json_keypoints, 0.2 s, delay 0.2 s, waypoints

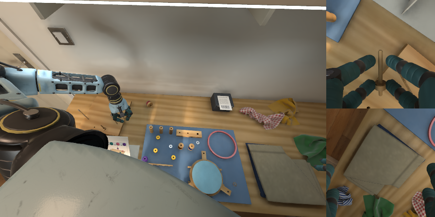R 378 -440 323, 0 0 -100, 50 87 0, 112, tips 19 -66 131, 19 66 131, -19 66 131, -19 -66 131. L 292 375 159, -10 -7 -99, -83 56 5, 12, tips 19 14 131, 19 -14 131, -19 -14 131, -19 14 131. Base. Head 29 57. Camera 113 33 749, 47 26 -84, 48 -88 0
{"right": {"points": [377.2, -440.0, 442.6, 345.0, -496.7, 322.3, 410.4, -382.4, 323.0], "thumb": [18.6, -65.9, 131.1], "index": [18.6, 65.7, 131.2], "middle": [-18.6, 65.7, 131.2], "ring": [-18.6, -65.7, 131.2]}, "left": {"points": [304.6, 383.2, 278.2, 279.1, 384.0, 159.9, 305.4, 366.4, 158.4], "thumb": [18.6, 13.9, 131.2], "index": [18.6, -14.0, 131.1], "middle": [-18.6, -14.3, 131.0], "ring": [-18.6, 14.2, 131.3]}, "base": [0.0, 0.0, 0.000], "head": [0.500, 1.000]}

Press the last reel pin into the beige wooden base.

{"right": {"points": [377.5, -440.4, 442.3, 345.2, -497.0, 321.9, 410.4, -382.6, 322.7]}, "left": {"points": [334.2, 384.6, 282.7, 305.4, 391.0, 165.3, 324.6, 365.4, 163.6], "thumb": [18.6, 14.1, 131.3], "index": [18.6, -13.9, 131.2], "middle": [-18.6, -8.3, 130.0], "ring": [-18.6, 9.8, 130.2]}, "base": [0.5, -0.1, 0.000], "head": [0.499, 0.998]}
